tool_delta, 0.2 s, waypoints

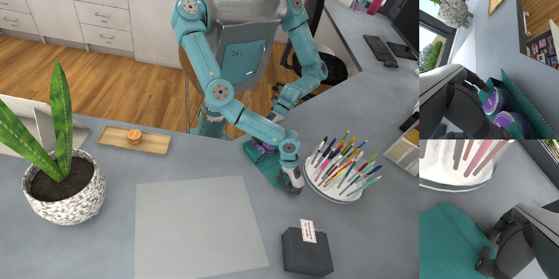R 389 773 490, -14 98 16, 65 21 -73, 8, tips 18 31 107, 18 63 107, 6 43 74. L 315 719 665, 14 96 -23, 85 0 52, 54, tips 15 0 125, 15 -94 125, 6 -44 74. Base. Camera 773, 9 74 67, 99 -12 0

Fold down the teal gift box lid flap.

R502485505509500500501t500499500i500500501m500500499 L503502511500499500485t505495501i500502501m500500500 B500500500
